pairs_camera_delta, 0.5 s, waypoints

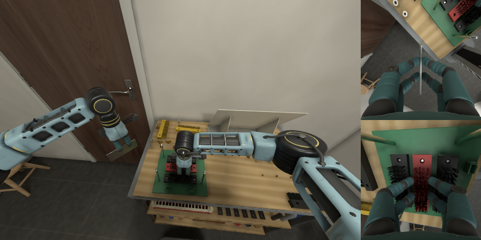R 17 222 589, 1 64 77, -5 76 -64, 25, tips 18 -20 130, 19 21 131, -19 21 130, -19 -20 130. L -237 109 504, 0 75 66, 66 50 -56, 0, tips 19 7 130, 19 -8 130, -19 -8 131, -19 7 131. Base. Head 4 41. Camera 628, 0 -75 -66

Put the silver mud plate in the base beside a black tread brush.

R: position x=+0 y=+4 z=+4 rotation rx=+0.0 ry=+0.0 rz=+0.0 grip=-14 thumb thumb_x=+0 thumb_y=+1 thumb_z=+0 index index_x=+0 index_y=+1 index_z=+0 middle middle_x=+0 middle_y=-1 middle_z=+0 ring ring_x=+0 ring_y=-1 ring_z=+0 | L: position x=+0 y=+0 z=+0 thumb thumb_x=+0 thumb_y=-16 thumb_z=-9 index index_x=+0 index_y=+26 index_z=-16 middle middle_x=+0 middle_y=+28 middle_z=-17 ring ring_x=+0 ring_y=-27 ring_z=-17 | base forward=+0 left=+0 turn_left=+0.0
